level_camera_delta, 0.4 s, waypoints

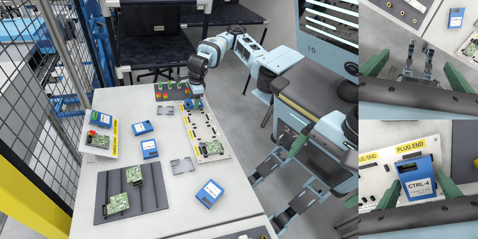R 91 584 718, 0 100 1, -22 -1 98, 73. L 292 327 186, 0 100 0, -49 0 87, 110. Base. Camera 624, 2 70 71, 100 -3 0

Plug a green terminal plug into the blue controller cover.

R497471502500503501500 L500500500 B500500500
